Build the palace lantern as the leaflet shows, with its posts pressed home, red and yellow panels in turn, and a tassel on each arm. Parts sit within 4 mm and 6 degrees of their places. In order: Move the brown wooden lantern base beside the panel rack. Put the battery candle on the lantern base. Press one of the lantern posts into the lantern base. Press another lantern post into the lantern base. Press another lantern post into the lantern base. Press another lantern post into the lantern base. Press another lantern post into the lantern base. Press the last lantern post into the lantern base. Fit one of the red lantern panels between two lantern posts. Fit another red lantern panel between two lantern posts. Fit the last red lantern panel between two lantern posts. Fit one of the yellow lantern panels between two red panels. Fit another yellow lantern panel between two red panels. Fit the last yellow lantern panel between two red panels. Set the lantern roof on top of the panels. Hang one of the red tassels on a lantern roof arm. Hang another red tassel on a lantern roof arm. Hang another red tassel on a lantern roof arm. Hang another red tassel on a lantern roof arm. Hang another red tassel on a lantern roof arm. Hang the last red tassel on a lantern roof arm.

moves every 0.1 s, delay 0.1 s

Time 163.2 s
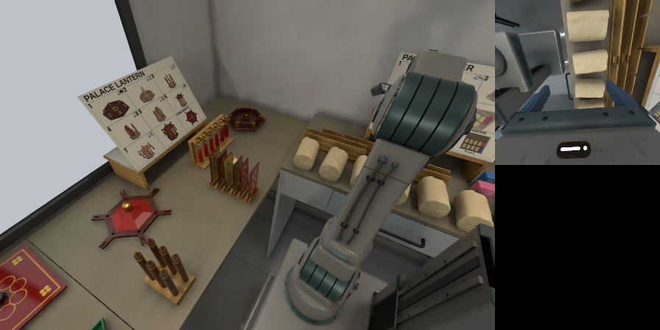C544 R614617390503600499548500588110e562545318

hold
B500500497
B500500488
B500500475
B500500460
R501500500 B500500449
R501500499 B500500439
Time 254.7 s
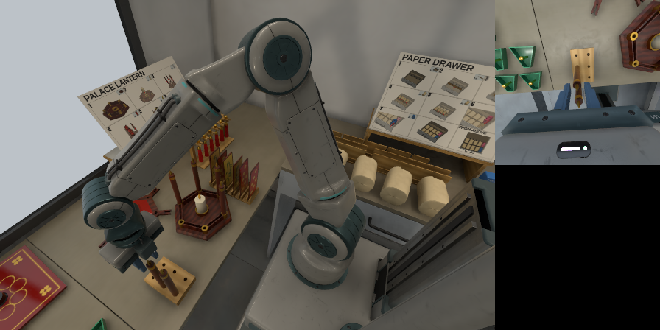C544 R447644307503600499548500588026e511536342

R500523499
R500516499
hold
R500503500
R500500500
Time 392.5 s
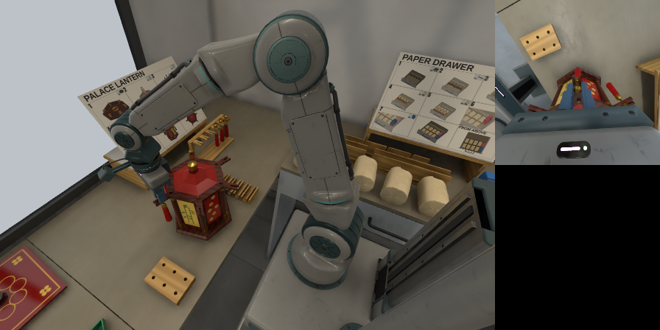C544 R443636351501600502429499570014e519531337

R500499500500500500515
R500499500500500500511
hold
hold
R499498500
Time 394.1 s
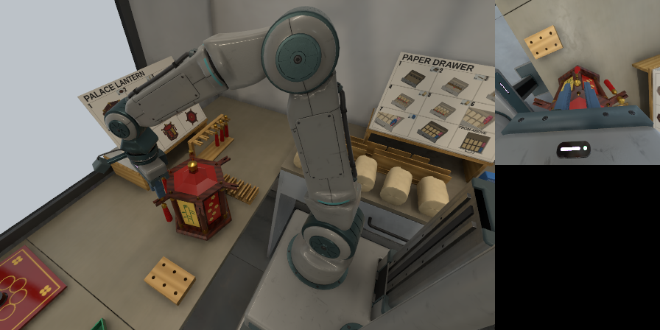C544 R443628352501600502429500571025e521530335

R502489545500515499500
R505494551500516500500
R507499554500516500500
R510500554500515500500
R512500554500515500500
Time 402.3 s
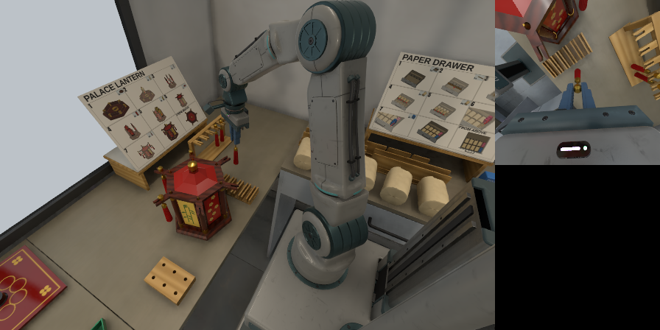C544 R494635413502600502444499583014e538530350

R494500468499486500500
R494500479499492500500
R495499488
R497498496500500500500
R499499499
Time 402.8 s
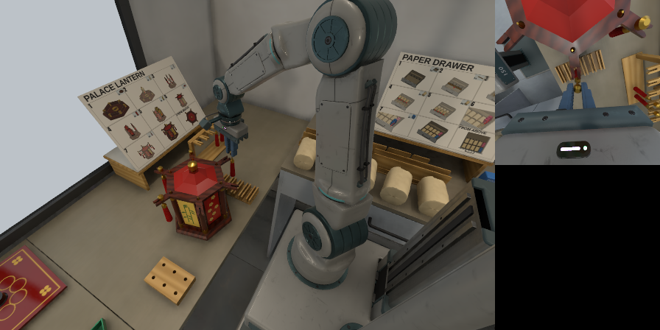C544 R491635399501600502428500570014e540527342

hold
hold
R498500498
R496499496
R495499493
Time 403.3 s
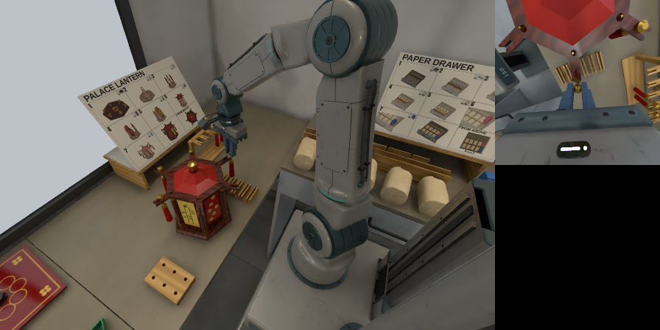C544 R490635398501600502428500570014e540527341

R494499492
R493500492
R492501493
R493501493
R494501494
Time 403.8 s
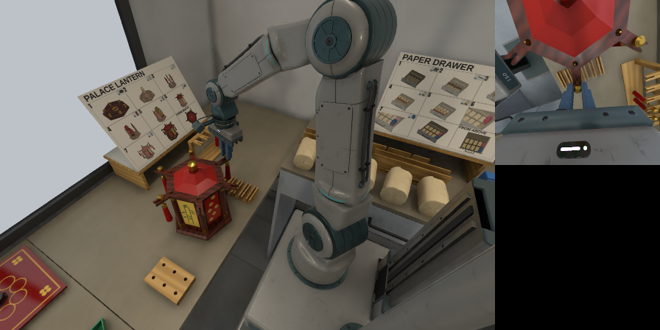C544 R487635394502600502429500570014e539527340

R496500495
R497501497
R499502499
R500503500
hold
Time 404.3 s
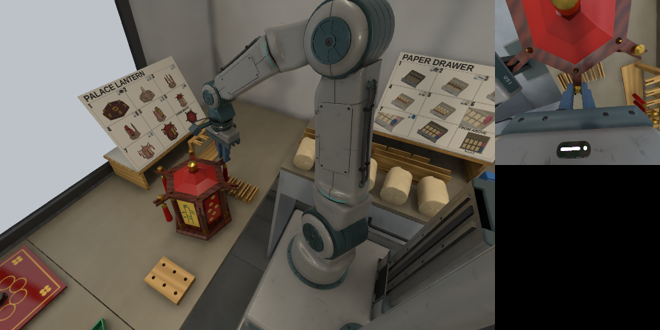C544 R485635393502600502428500570014e538527340

hold
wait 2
R500500500500500500515
R500500500500500500511
hold
hold
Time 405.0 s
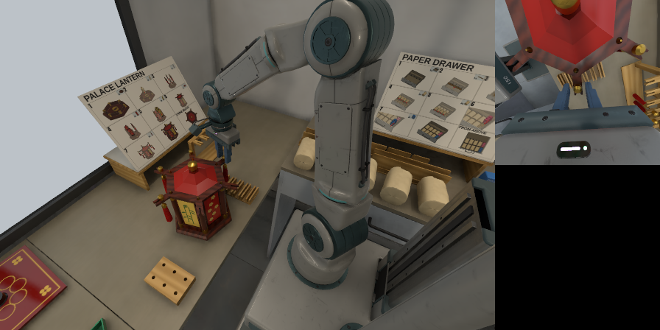C544 R485635393501600502429500570027e538527340

R499498501
R499493500
R499488500
R500483499
R500484500
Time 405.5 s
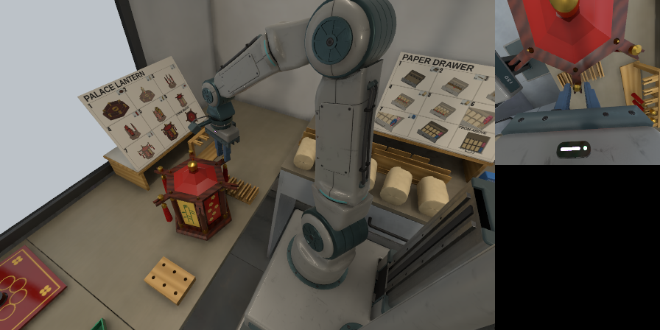C544 R485633393501600502428500570025e539526339

hold
hold
hold
hold
R500500509500504500500
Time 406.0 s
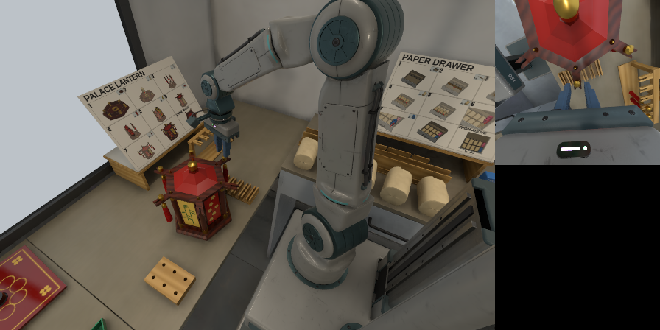C544 R485629393501600502428500570025e540526337

R500500519500508500500
R499500530500513500500
R498501535500517500500
R497501538500519500500
R497501539500519500500
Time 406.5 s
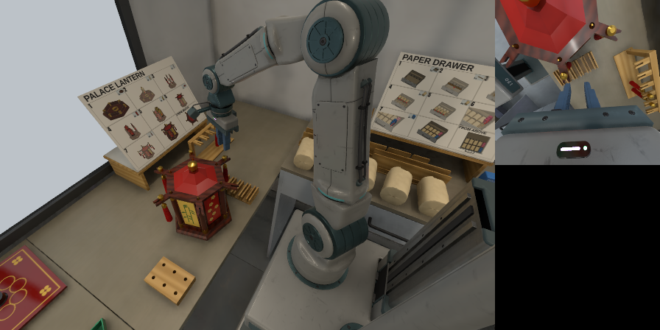C544 R485629403502600502441500581025e537528344

R497500540500519500500
R497500540500518500500
R496502540500518500500
R495503539501519500500
R494504538501519500500
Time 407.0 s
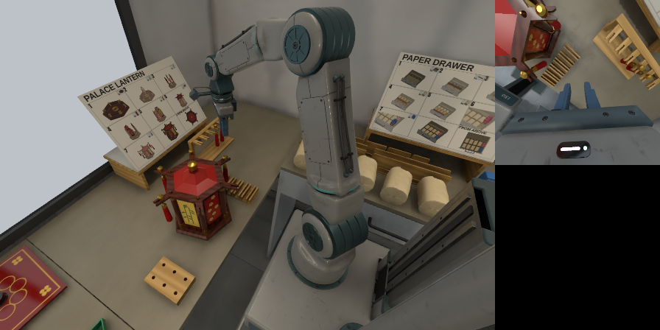C544 R484629423502600500471500596025e532534357

R493504538500519500500
R492505539500518500500
R492505540500518500500
R492506540501518500500
R493507541501519500500
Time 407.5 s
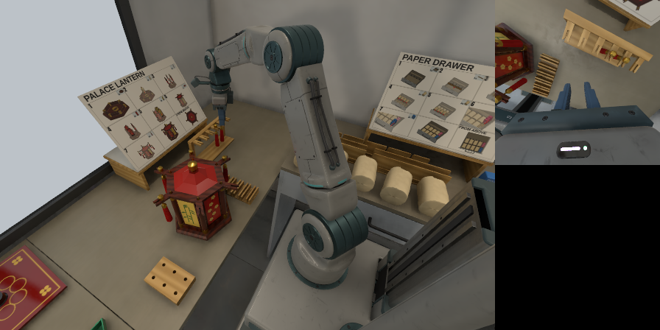C544 R481632442503600499503501600025e525544371

R492510542500519500500
R492513543500519500500
R491516543500518500500
R492518540501517500500
R493520530501513500500
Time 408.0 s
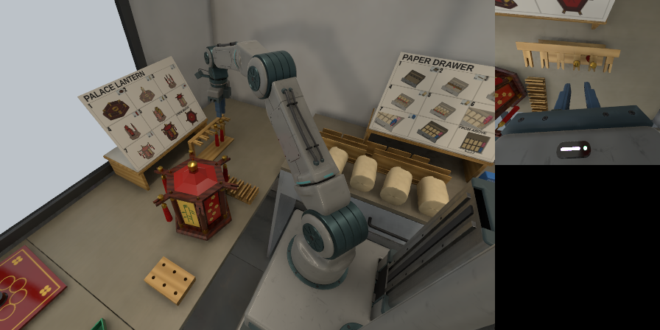C544 R478637463503600498536501593025e517562387

R496519519501508500500
R498511509
R499504503
hold
hold
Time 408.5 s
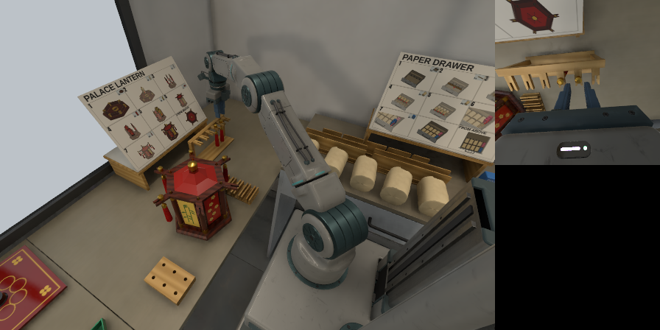C544 R476644472503600499548500588025e514575394

hold
R500503500
R500507501
R501511501
R501514502
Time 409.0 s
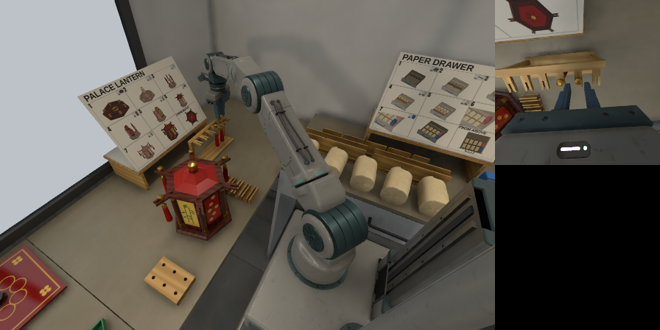C544 R476646472503600499547500588025e513575394

R500515501
R499515501
R499511500
R500508500
hold
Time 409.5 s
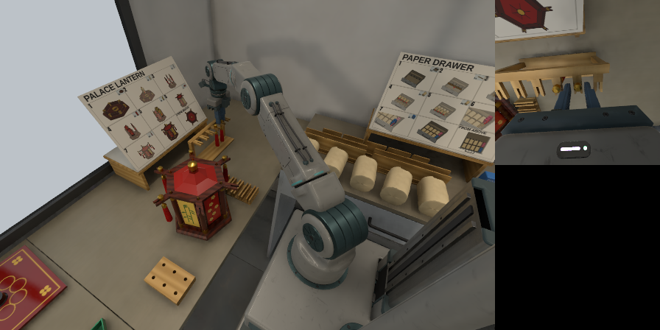C544 R476653473503600499547500588025e513577395

hold
hold
R500500499500501500492
R500500500
hold
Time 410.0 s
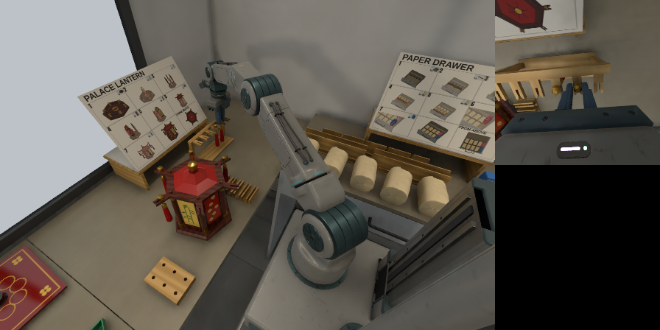C544 R476653473503600499548500588017e513578395

hold
hold
R500500499500500500483
hold
hold
hold
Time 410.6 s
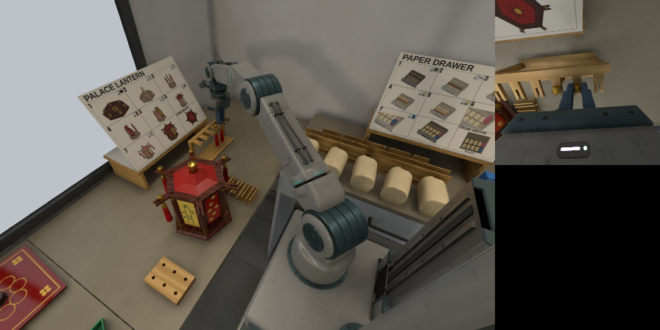C544 R476653473503600499548500588014e513578395

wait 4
R500497500
R501496500
R504496499
R509498496
R512499494
R514499493
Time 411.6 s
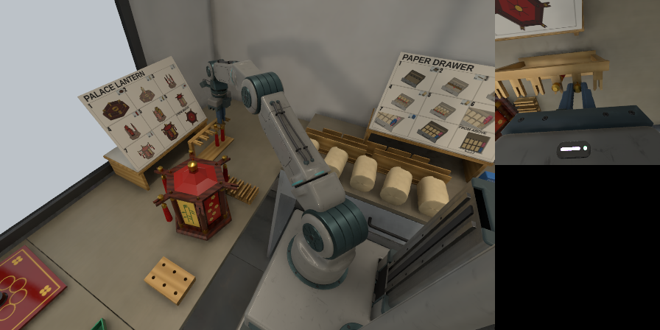C544 R477652472503600499548500588014e514575394

R512498493
R511496493
R512493488500499500500
R515491482
R515487472500498500500
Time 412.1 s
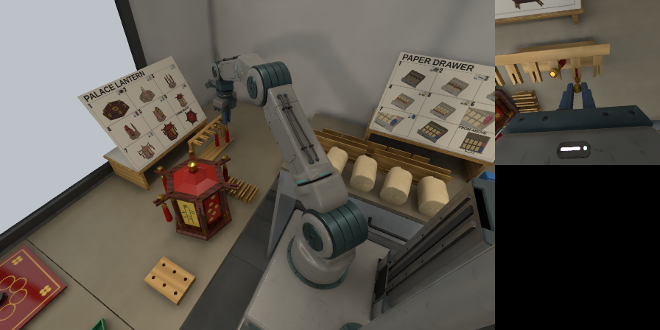C544 R483651468503600499548500588014e518567391

R514484463499497500500
R512480454499496500500
R511478449500496500500
R510480447500497500500
R509484447499497499500
